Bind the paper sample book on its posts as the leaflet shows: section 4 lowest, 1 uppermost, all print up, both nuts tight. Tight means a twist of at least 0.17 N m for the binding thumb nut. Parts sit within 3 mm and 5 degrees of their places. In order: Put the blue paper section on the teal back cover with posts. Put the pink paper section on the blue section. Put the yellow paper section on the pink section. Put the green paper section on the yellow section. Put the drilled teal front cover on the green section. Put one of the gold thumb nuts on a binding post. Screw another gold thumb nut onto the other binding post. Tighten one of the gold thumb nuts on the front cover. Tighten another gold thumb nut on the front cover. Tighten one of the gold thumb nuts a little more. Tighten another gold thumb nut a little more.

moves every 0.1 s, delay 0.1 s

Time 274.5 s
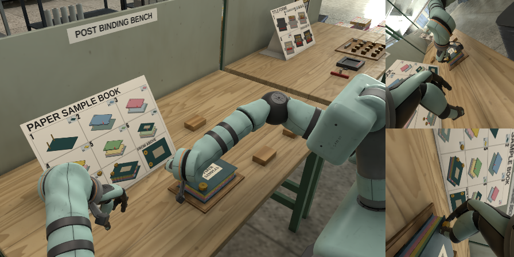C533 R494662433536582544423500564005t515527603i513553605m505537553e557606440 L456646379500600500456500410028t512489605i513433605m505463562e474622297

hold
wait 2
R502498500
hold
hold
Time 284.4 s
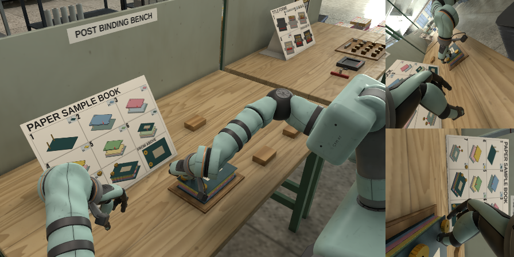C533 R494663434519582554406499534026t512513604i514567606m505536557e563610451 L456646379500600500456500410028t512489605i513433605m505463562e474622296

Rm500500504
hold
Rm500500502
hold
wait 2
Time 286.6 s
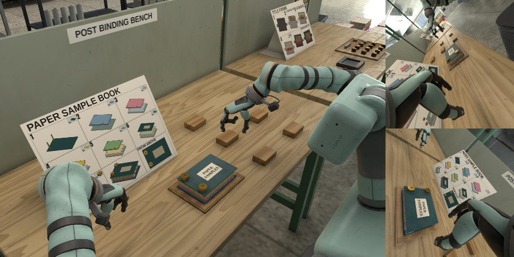C533 R532636459499600500401499511033t512508604i513571605m505536562e624608480 L456645379500600500456500410028t512489605i513433605m505463562e474622296

hold
hold
hold
hold
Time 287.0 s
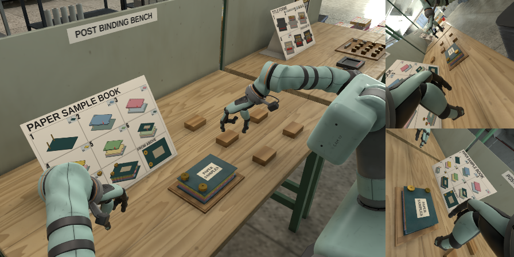C533 R532636459500600500401500511033t512508604i513571605m505536562e624608480 L456645379500600500456500410028t512489605i513433605m505463562e474622296

hold
hold
hold
hold
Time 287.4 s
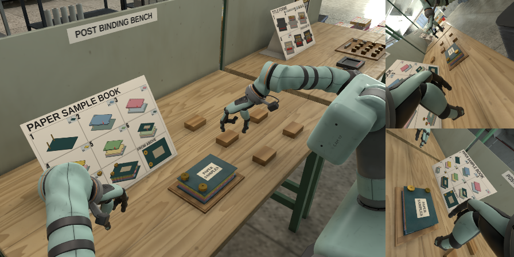C533 R532637459500600500401500511033t512508604i513571605m505536562e624608480 L456645379500600500456500410028t512489605i513433605m505463562e474622296

done
